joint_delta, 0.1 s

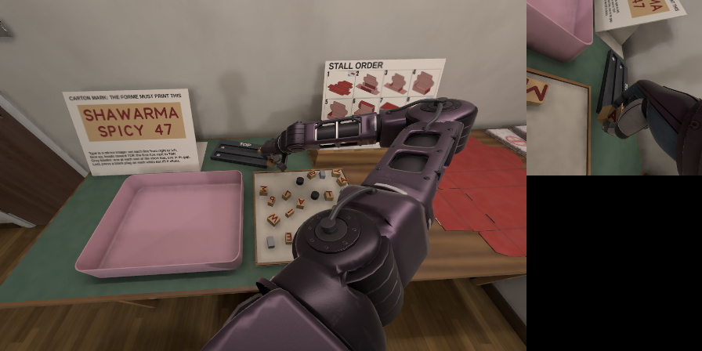R joints 54 102 -76 121 47 -38 33, 385 -437 70, 6 -27 -96, 99 11 3, 12, tips 12 22 104, 14 57 105, 5 37 54, -8 35 49, -18 34 44. Torso joints 606. Base. Head -49 49. Camera 100 -63 524, 43 -50 -75, -76 -65 0

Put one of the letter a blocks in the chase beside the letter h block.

R528421508474403347695488t501517495i502483494m500501499r500501498l500501499 B500500500 E501500
